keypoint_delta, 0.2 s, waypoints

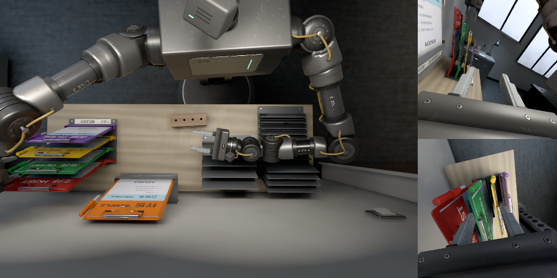R -667 895 -64, 0 98 19, 0 -19 98, 50. L -63 991 31, -99 -2 16, 16 -26 95, 50. Base. Camera 2106, -1 100 4, 100 1 0

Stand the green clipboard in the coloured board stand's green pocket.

R521489547501502496501500505 L500499501499501501499501500 B500500500
